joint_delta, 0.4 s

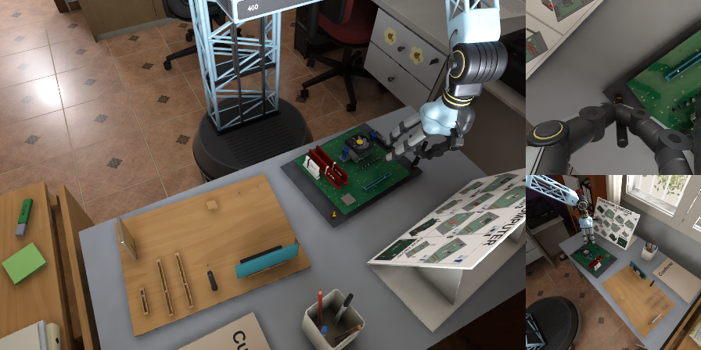R joints -39 58 -42 90 47 51 104, 786 155 835, 0 0 -100, -57 -82 0, 0, tips 0 -8 174, 30 103 174, 0 7 177, -30 94 176. Torso joints 505. Camera 1147 -507 1552, -55 27 -79, 45 89 -1

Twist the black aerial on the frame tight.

R459532433505571537814500t500510496i500505497m500484492r500500500
